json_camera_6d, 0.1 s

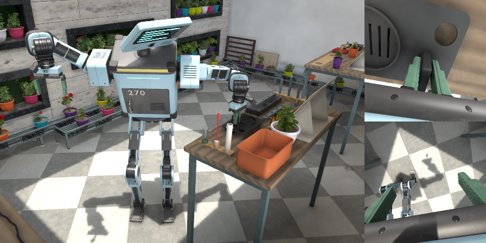R -598 -134 1383, -1 90 44, -100 -2 1, 110. L 304 -1 1696, -1 90 44, -66 33 -68, 19. Base. Camera 807, 1 -90 -44
{"right": {"position": [-0.598, -0.134, 1.383], "rotation": [-0.019, 0.442, -0.897, -1.000, -0.021, 0.011], "gripper": 0.110}, "left": {"position": [0.304, -0.001, 1.696], "rotation": [0.754, 0.299, -0.585, -0.657, 0.326, -0.680], "gripper": 0.019}, "base": [0.000, 0.000, 0.000]}

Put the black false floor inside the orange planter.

{"right": {"position": [-0.598, -0.134, 1.383], "rotation": [-0.019, 0.442, -0.897, -1.000, -0.021, 0.011], "gripper": 0.110}, "left": {"position": [0.304, -0.001, 1.696], "rotation": [0.754, 0.299, -0.585, -0.657, 0.326, -0.680], "gripper": 0.000}, "base": [0.000, 0.000, 0.000]}
